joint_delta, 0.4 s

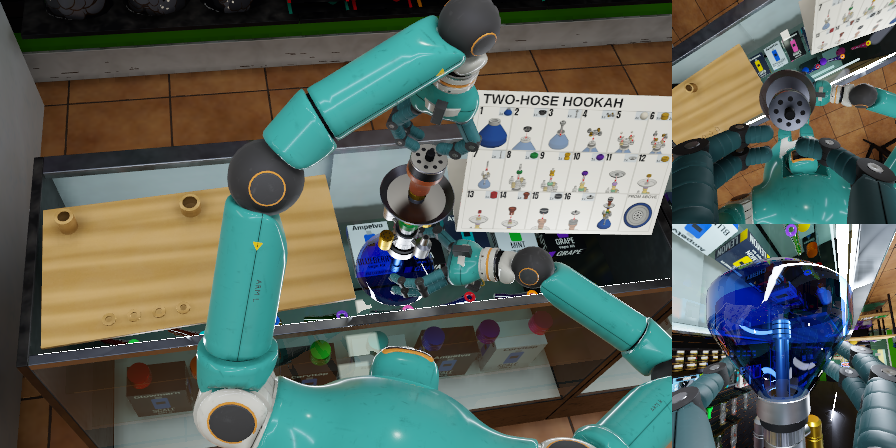R joints 62 56 -53 117 102 -36 -118, 409 31 81, 8 90 -42, -100 8 -2, 100, tips 0 -60 145, 12 63 146, -12 51 146. L joints 150 39 -97 56 -42 115 -46, 394 51 421, 1 2 -100, -12 -99 -3, 21, tips 0 20 129, 12 -18 130, -12 -19 130. Torso joints 485. Base. Camera -257 95 1190, 54 6 -84, 22 -97 7

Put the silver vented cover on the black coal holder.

R483528527511537483474526t500482500i500510501m500526500 L566627501705559473588501t500500500i500499500m500500500 B500500500
